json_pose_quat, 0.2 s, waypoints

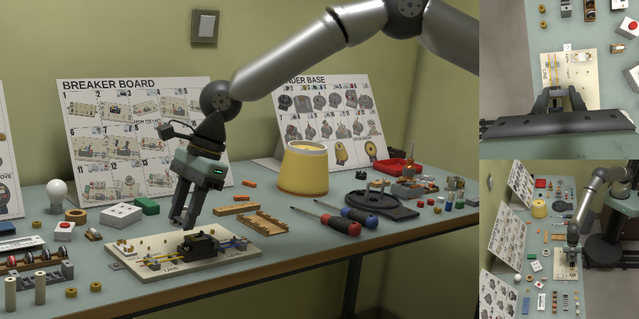R 747 79 89, 22 19 -96, 65 -76 0, 38. Camera 601 1122 500, 5 -96 -27, -99 -7 9
{"arm": {"position": [0.747, 0.079, 0.089], "rotation": [0.050, -0.928, -0.342, -0.139], "gripper": 0.038}}

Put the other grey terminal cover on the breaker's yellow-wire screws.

{"arm": {"position": [0.741, 0.087, 0.078], "rotation": [0.051, -0.928, -0.342, -0.139], "gripper": 0.028}}
